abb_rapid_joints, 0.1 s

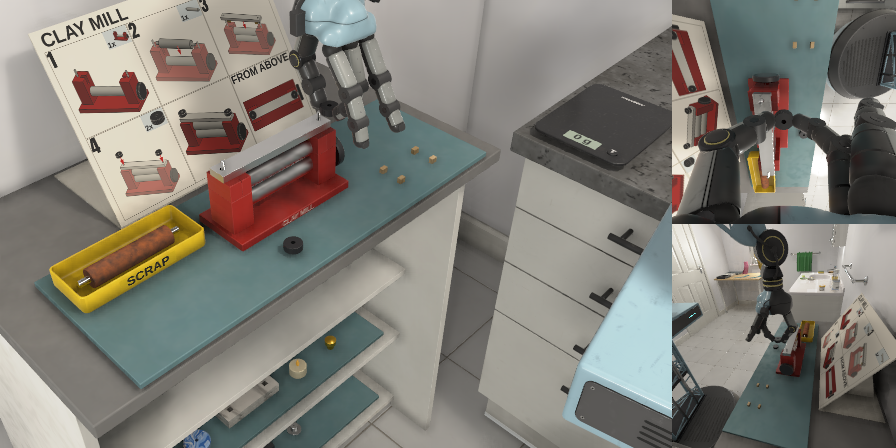R joints 44 33 48 112 -31 50 -147, 651 -67 177, 0 0 -100, -98 22 0, 21, tips 0 -24 176, 30 104 173, 0 21 178, -30 96 175. Torso joints 531. Camera 101 723 736, 44 -64 -63, -82 -57 1
MoveAbsJ [43.7,32.7,47.7,111.7,-31.4,49.7,-146.7], vmax, fine, tool0;
g_MoveTo 21.2;
Set_thumb [0.0,-23.7,175.5];
Set_index [30.3,104.3,172.7];
Set_middle [0.0,20.7,177.7];
Set_ring [-30.3,95.7,175.5];
Set_torso [530.6];

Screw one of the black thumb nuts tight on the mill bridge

MoveAbsJ [45.7,36.6,50.9,108.0,-35.3,53.0,-162.2], vmax, fine, tool0;
g_MoveTo 6.2;
Set_thumb [0.0,-10.2,170.8];
Set_index [30.3,108.6,169.4];
Set_middle [0.0,-0.1,169.8];
Set_ring [-30.3,94.9,176.6];
